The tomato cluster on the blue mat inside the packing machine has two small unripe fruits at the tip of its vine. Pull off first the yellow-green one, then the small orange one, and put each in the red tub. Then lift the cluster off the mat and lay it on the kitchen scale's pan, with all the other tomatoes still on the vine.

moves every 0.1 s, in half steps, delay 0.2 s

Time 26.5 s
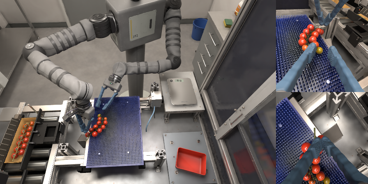C555 R429712336487595472410501543000e371642406 L446708368457536417411500546028e555692441

R498534524506504498500 L509484516
R499538513
R505536504
R512524499
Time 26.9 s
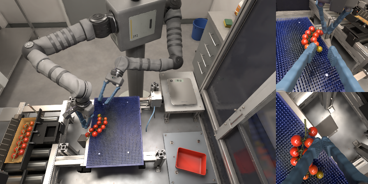C555 R428717342488596476411500546000e370643408 L449704372458536417411500546028e558692441

R516514495
R523504494
R524500492
R525500494e516490481
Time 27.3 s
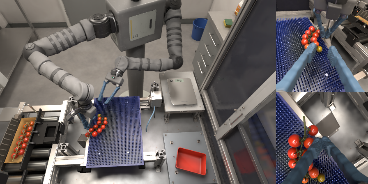C555 R430720341488597477411500546000e372643405 L448704372458536417411500545028e558692441

R524500495
R525498494
R523500494
R524500492
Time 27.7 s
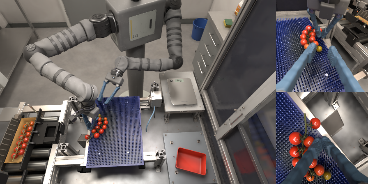C555 R434720340488596477411500546000e374642402 L448704372458536417411500545028e557692441

R523498494
R519492496
R515482497
R505466496
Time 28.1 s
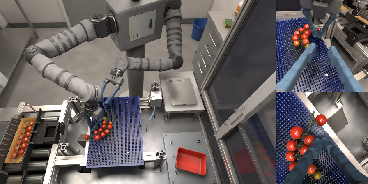C555 R438720339488597477411500546000e377641399 L448704372458536417411500545028e557692441

R498452497499496498514
R498450487494490502509
R504456472491482504520
R517468455485472506500
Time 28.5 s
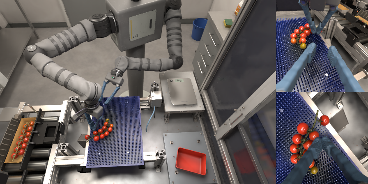C555 R439713338489596475410501544000e376640400 L448704372458536417411500546028e558692441

R523478446481466509526
R522486449480468507500
R518490457485474506500
R511494475490484503500
